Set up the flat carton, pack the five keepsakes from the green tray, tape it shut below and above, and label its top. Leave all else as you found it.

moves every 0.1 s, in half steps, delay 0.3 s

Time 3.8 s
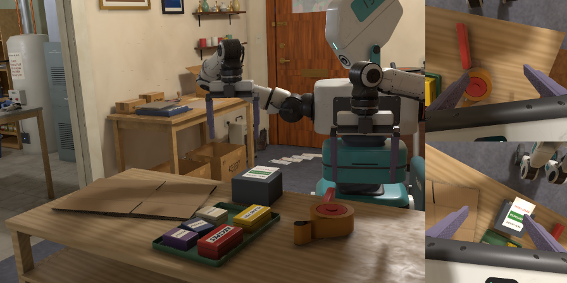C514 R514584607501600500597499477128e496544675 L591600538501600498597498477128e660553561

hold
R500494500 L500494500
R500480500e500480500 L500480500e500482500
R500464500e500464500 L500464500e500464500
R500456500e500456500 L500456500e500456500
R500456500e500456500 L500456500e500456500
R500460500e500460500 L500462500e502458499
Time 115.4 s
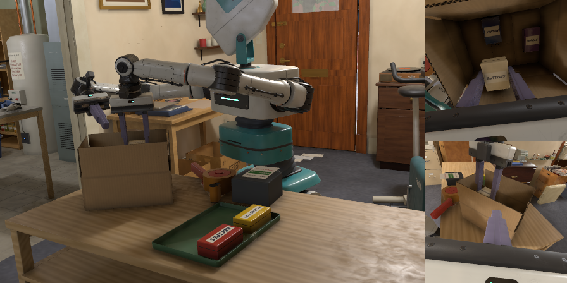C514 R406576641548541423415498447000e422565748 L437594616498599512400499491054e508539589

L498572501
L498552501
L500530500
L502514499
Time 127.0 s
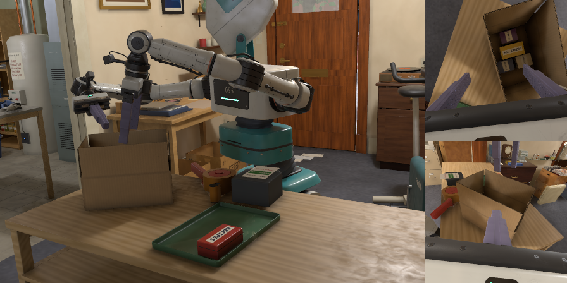C514 R406576641548541423415498447000e422565748 L440573575479597511507490599124e526535573

L570546408498520496500
L572550407496520495500
L576554409495520494500
L577554411494520492500
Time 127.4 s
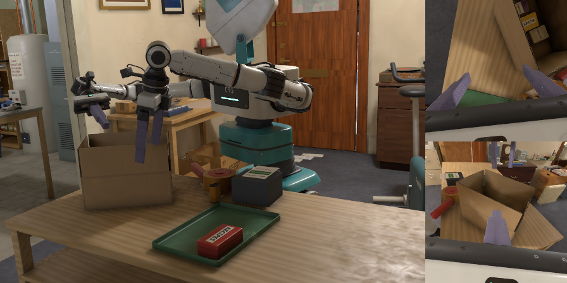C514 R406576641548541423415498447000e422565748 L456582554482597516522489597124e538541565

L578556413491520491500
L578556413489520492500
L579556412489520492500
L580554414487520491500
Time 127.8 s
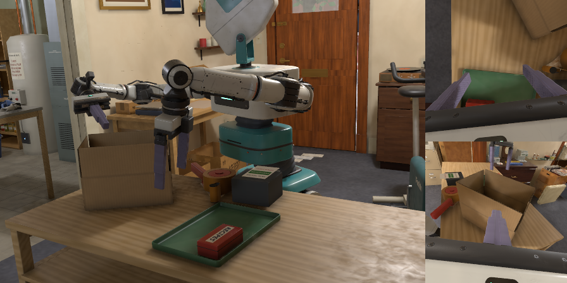C514 R406576641548541423415498447000e422565748 L473594534490599513537491593124e546546561

L579554417486520489500
L569546426488518488500
L551534446491512491500
L529520468494508496500
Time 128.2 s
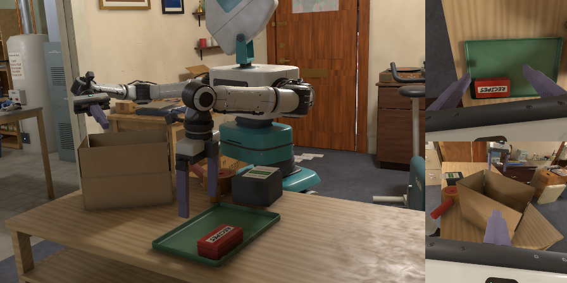C514 R406576641548541423415498447000e422565748 L491607514498600505551497586124e552551559

L512508488
hold
hold
hold
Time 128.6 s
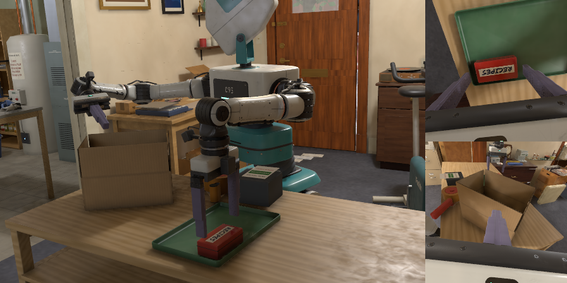C514 R406576641548541423415498447000e422565748 L498612506502600501556498583124e553552558

hold
L500520500
L501542502499502498500
L501548502
L499540503
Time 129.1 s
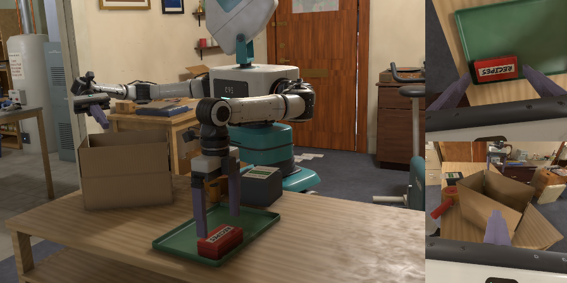C514 R406576641548541423415498447000e422565748 L498612506502600501556499583124e554553558

L498524501
hold
hold
L500498500501500502480
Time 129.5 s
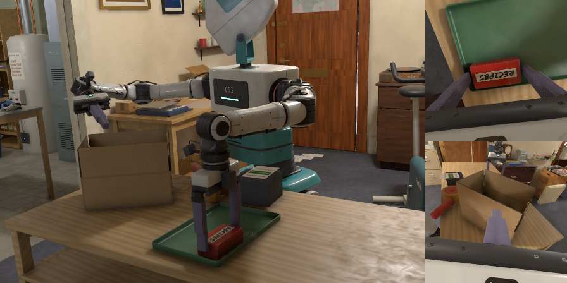C514 R406576641548541423415498447000e422565748 L499622507503600500557498582124e555557558

hold
L500500500500500500500
hold
hold
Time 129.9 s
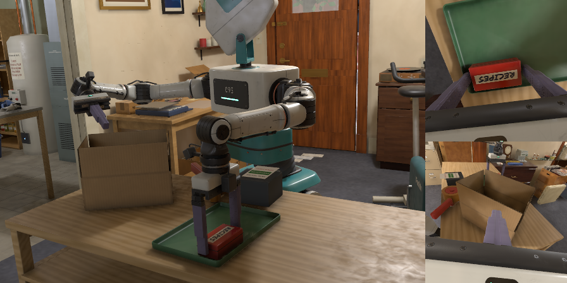C514 R406576641548541423415498447000e422565748 L498622507502600501557498582124e555557558

hold
hold
L500500500500500500493
L500500500500500500504
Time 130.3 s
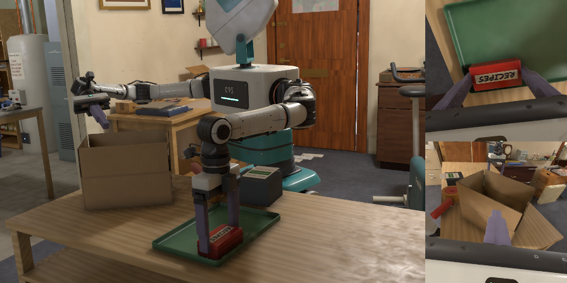C514 R406576641548541423415498447000e422565748 L498622507502600501557498582110e555557558

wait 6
L500468500
L494434505500504500500
L469418522498522501500
L441418538499542503500
L422426550499554503500
L414434560497560504500
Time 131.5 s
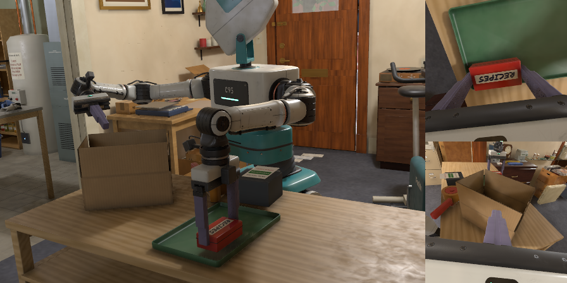C514 R406576641548541423415498447000e422565748 L497613508502600500560499580110e553552558

L415436566497564504500
L417438572500564504500e449464527
L423442580500564504500
L429446586497562504500
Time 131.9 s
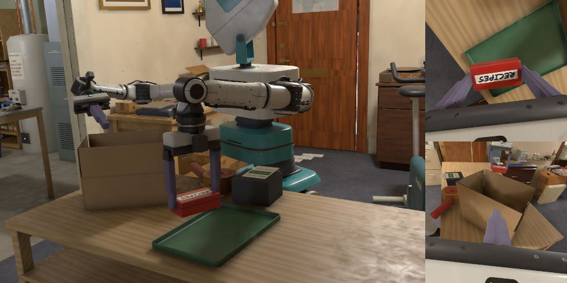C514 R406576641548541423415498447000e422565748 L482599518499600499585501553110e545547561

L434448593498562501500
L440450596498564501500
L446454598498564501500
L454458601498562501500
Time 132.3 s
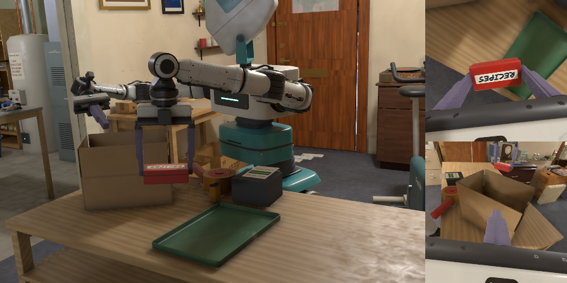C514 R406576641548541423415498447000e422565748 L463584539496600498600504500110e532538569

L463462605497562499500
L471466608499564498500
L480474608499564498500e480476528
L488480606499562498500e487472524
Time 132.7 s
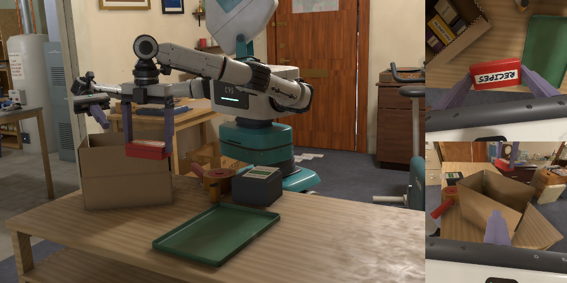C514 R406576641548541423415498447000e422565748 L452574562495600499587504452110e524533575

L500488605498562496500e489482519
L510498602498562496500e496480515
L518514596498562496500e502486508
L522532585498556496500e499502498
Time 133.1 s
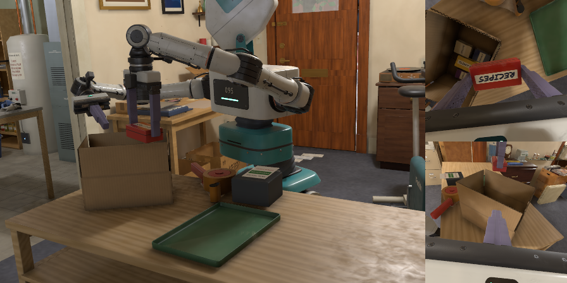C514 R406576641548541423415498447000e422565748 L448569583496600499559502419110e521529580

L515570553501536497500e498528483
L508606521501514497500e502548472
L504620503502502499500e502556472
L499616498e502554477
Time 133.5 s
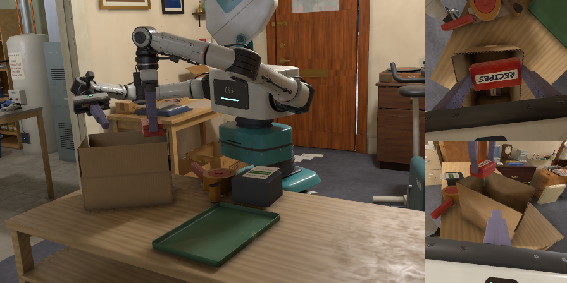C514 R406576641548541423415498447000e422565748 L452574607498600497512498401110e521529580

L497604499e498548483
L497594499500500500500e496554487
L500584500
L500574500
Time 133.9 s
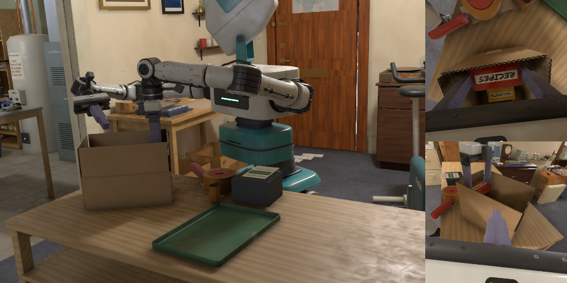C514 R406576641548541423415498447000e422565748 L453597608499600498509498400110e521538576

L500552500
L501532502
L503516501
L500504500
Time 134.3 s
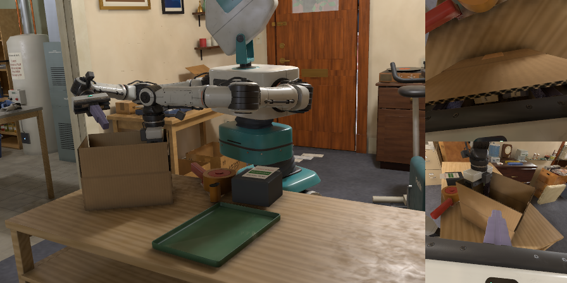C514 R406576641548541423415498447000e422565748 L453617608499600498509498400110e520549574

hold
hold
L500500500500500500514
L500500500500500500509
hold
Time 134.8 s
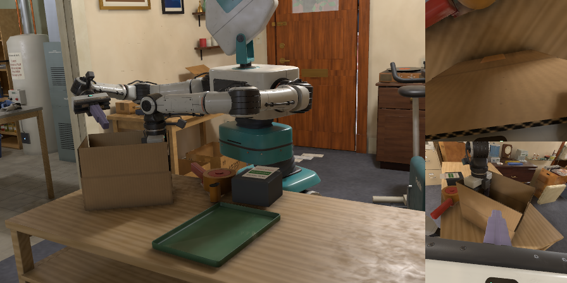C514 R406576641548541423415498447000e422565748 L453621608499600498509498400110e520551574

hold
hold
hold
hold
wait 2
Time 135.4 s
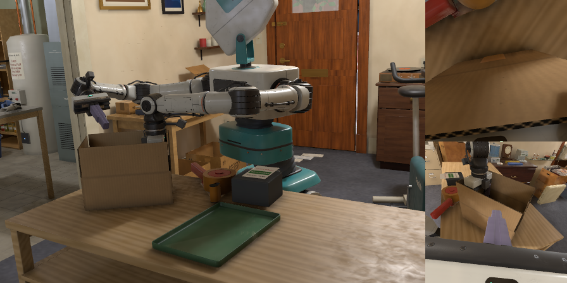C514 R406576641548541423415498447000e422565748 L453621608499600498509498400124e520551574

hold
L500496500
L500470500
L500438500
L500412500
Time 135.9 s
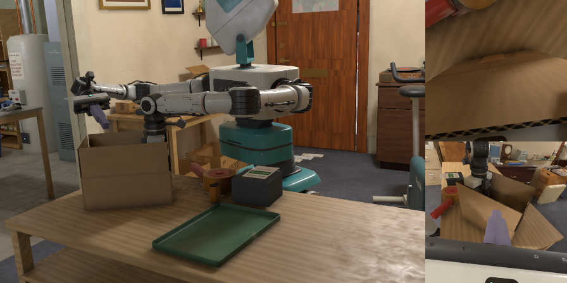C514 R406576641548541423415498447000e422565748 L453621608499600498509498400119e520551574

L500396500
L501388502
L501382502
L501378502e500438527
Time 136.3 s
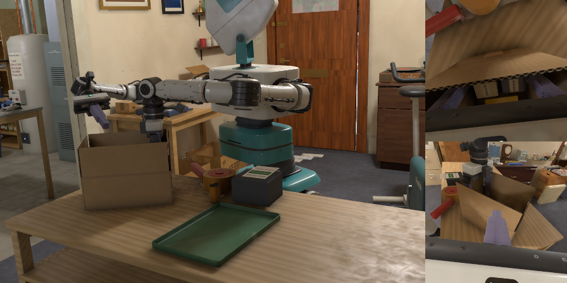C514 R406576641548541423415498447000e422565748 L453603608499600498509499400119e520543575

R499498494503502501540 L502384499501494502460
R498490468513510505540 L506420490505474506460
R496482442524518508540 L513462480512456512460
R496480433530520512540 L518490478516446514460
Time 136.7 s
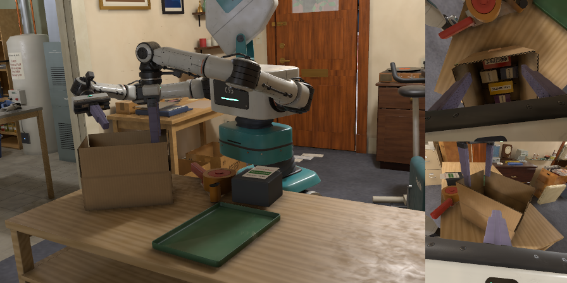C514 R406576641547542423415499447000e422565748 L453576608498600499511499401119e521530580

R493484436530520512540 L522502485516442514460
R491490446530518512540e503438434 L526506494518442514460
R491496453529516513540e509440436 L529506499520442513460e568510462
R493502459528514515537 L530506503520442513460e568510467
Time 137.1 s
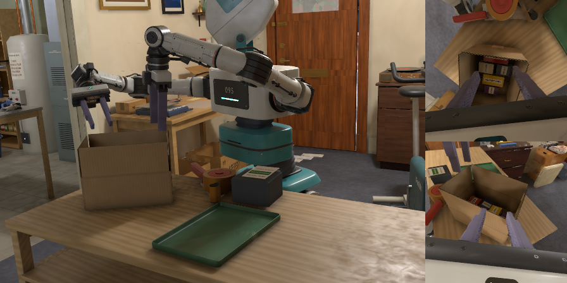C514 R405572627533561428409502460069e421554736 L456571604487599506547512413079e531530572

R494510465526514516500 L530508507519444511460e566510472
R495518471524512517500 L532514511520444510467
R497526475524508517500 L529518515523444511500
R499534480525508519500 L528524515525444510500
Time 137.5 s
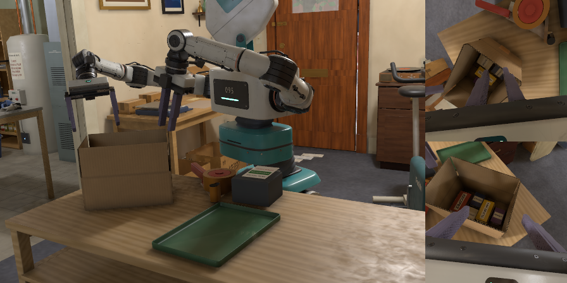C514 R403572617518578440404500470125e423542722 L463573604473596511578529444012e547533565

R501540484523506520500 L523532515525444510500
R505550488520504519500 L518538518523446511500
R507554492519504520500 L514542515522450509500
R506544495513502518500 L510536511519462506500e530512497
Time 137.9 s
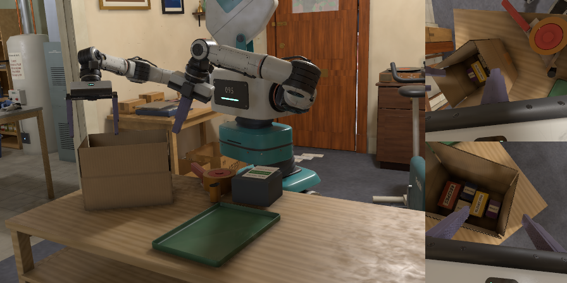C514 R403580613504590456404491475125e427538711 L469578607459590513590542488000e560537560

R503530496508500512500 L506524508513474505500
R500514500504500505500 L503512505505486502500
hold
R500500500
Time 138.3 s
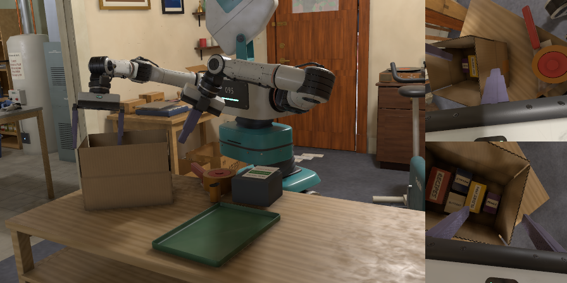C514 R404589611491593465405482475125e428538707 L471586610450586511586547521000e567540559

hold
R503500501 L497498499
R513494505504500500500 L478494495502500504500
R526488507508500498500 L454490492504500505500
R535490507510500497500 L437498491504500505500
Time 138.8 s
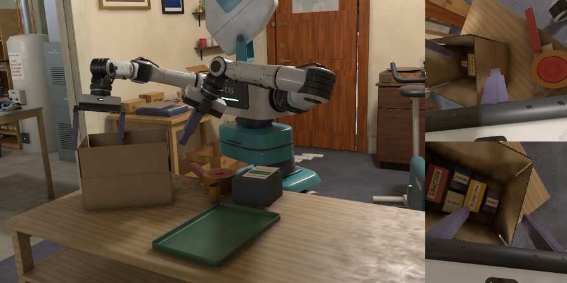C514 R405590611491594466405482475125e428538706 L471586610450586511585547523000e567540559

R537494507510500497500 L429510492504498507500
R538500506510498497500 L432526493504498507500
R540504505510498497500 L435538494505498506500
R546514504512498497500 L445552496506498508500e471520501
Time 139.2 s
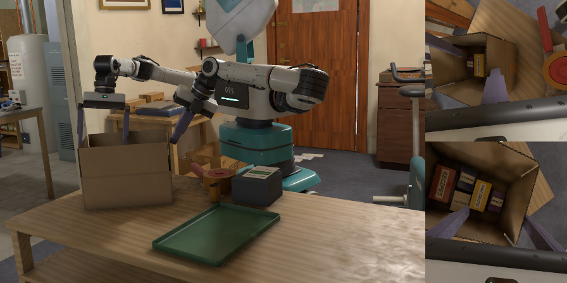C514 R411588613492596472405485475125e430535704 L460585608447584513584549525000e559541559

R555524504516496497500 L457558499504498509500e481526498
R555542504520494495500 L474554502504500507500e489530496
R551556504519494493500 L486548503505500506500e498526496
R533564504517496494500 L494534501e503520496
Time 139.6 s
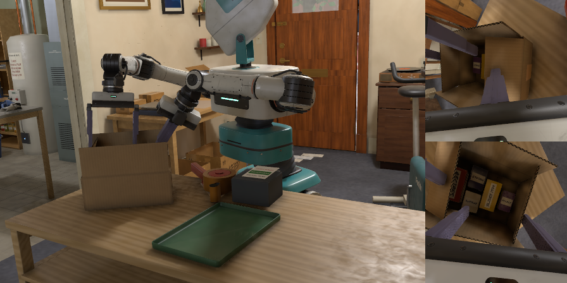C514 R419590614493598480404488473126e432534700 L448594607443580515580552528000e552546559

R519562502513496494500 L500520500
R511556499506496495500 L500512500
R506548499503498496500 L500508500500500500500
R506532499
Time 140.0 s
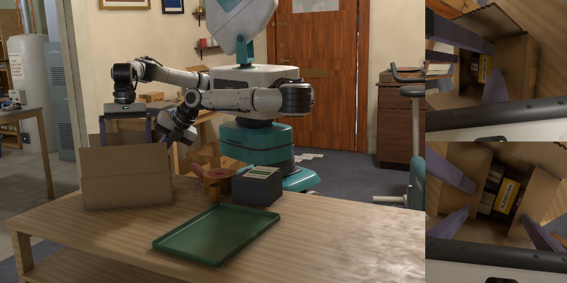C514 R427599615496600492405494470126e434537695 L445602607440578516579554529000e552550559

hold
hold
hold
L511470490503498496500
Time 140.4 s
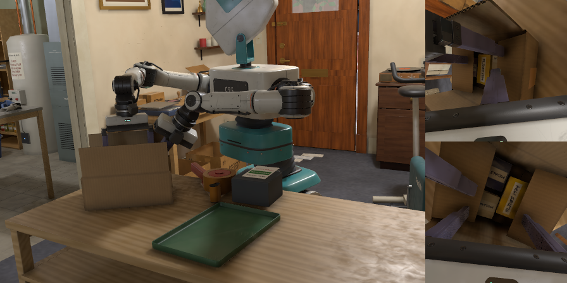C514 R429608615497600495405496469126e434541693 L445604607439578516578555529000e552551559

L525438479504496494500
L533414468505492488500
L535404454511488481500
L526408431516482474500
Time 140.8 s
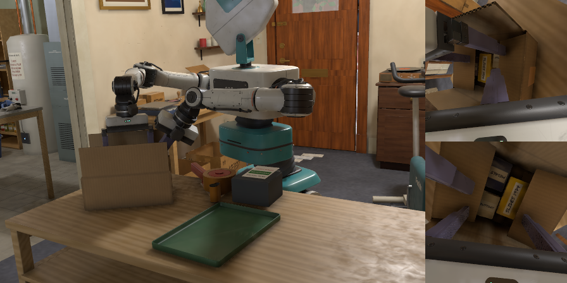C514 R429608615498600495405496469126e434541693 L448597605441579517579553531000e555548558

L516420414520476468500
L506438408527476464500
L499462407532476469500e458480514
L484520423537484489500e479520499
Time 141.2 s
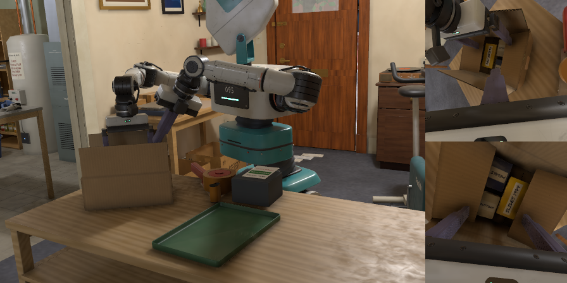C514 R429608615498600495405496469126e434541693 L454577591454587519582533547000e557540560

L474568448538492508500
L478566477530496516500
L485536510522500518500
L491510536517500516500
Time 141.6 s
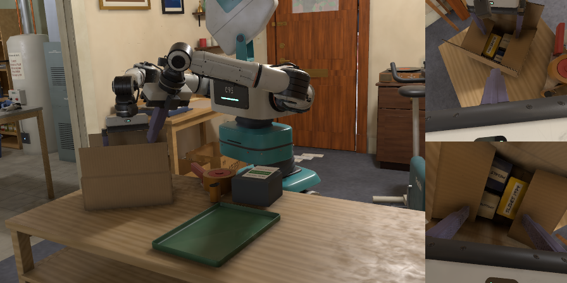C514 R429608615498600495405496469126e434541693 L451579574460583539578509562000e551545560

L494500547516500514500
L494506552519502520500
L495520554523504524500
L496534555526504525500
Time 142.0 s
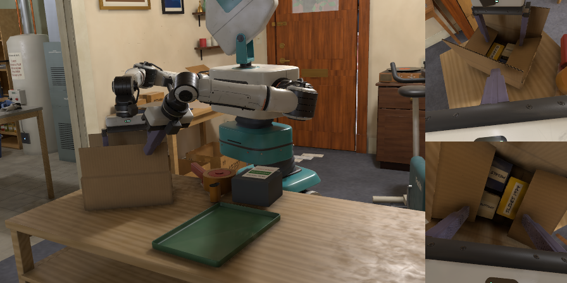C514 R429608615498600495405496469125e434541693 L449584580450571550577509563000e557553558

L499550556525506523500
L501564547514504515500
R501498497 L500574536506504504500
R504456489499502498500 L499558516
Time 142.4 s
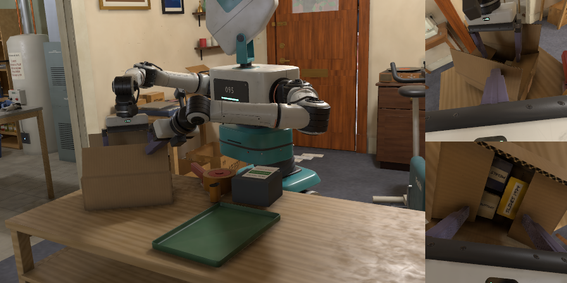C514 R429608615498600495405496469125e434541693 L448588591439548562576513564000e565564557

R507410483497504499500 L502534504
R505384487496506500500 L502520499496500497500
R496380497496508500460 L502520499
R477396529489516501460
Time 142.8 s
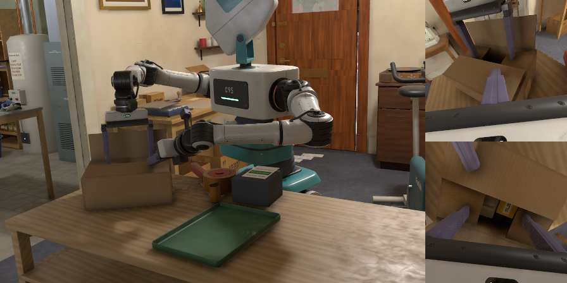C514 R429598613498600494405496470125e436537692 L448598596438544565576513564000e566570557

R461418561483522502460 L501514497
R449444583481526503500e459470620
R450474589482528500460 Le497494499
R465534573487524500460
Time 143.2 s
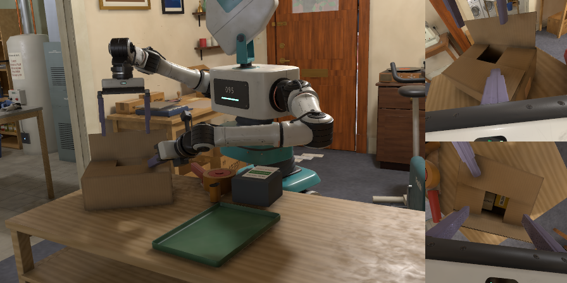C514 R425574619496599486402493482104e435526701 L448599596438544565576513564000e566570557

R483580546491516500460
R498568496495508498460
R506530453497504499460
R508514429500502500460
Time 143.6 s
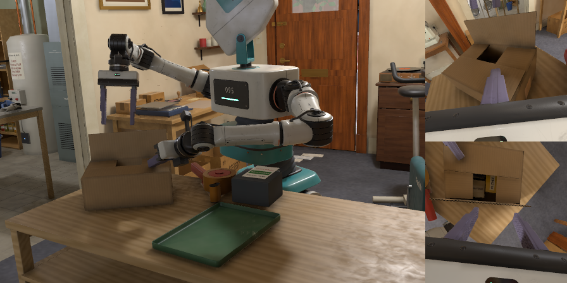C514 R417579635491597475400491500060e427529725 L448599596438544565576514564000e566569557

R507520423500500500465
R504534427
R503554438
R500572455
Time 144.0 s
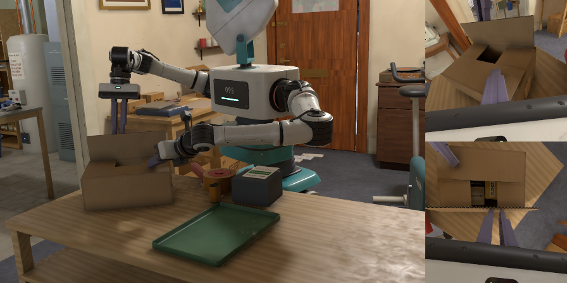C514 R419584625491596475400491502003e428530718 L447599596437544564576514564000e566569557

R497578470 L502512504
R497564488503500501500 L502504508
R496542502 L500494518
R495526509 L498492541499500498500
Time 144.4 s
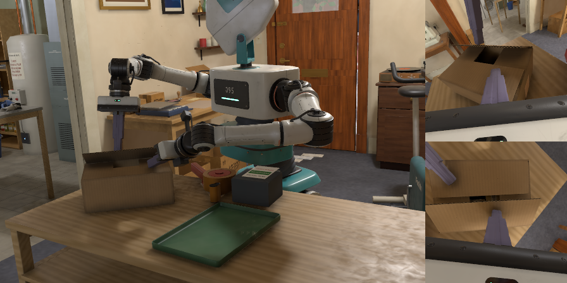C514 R420594612491596473400491502000e430535705 L448599596437544564575514564000e566569557

L495496558
L495504563
L495512558
L496522538
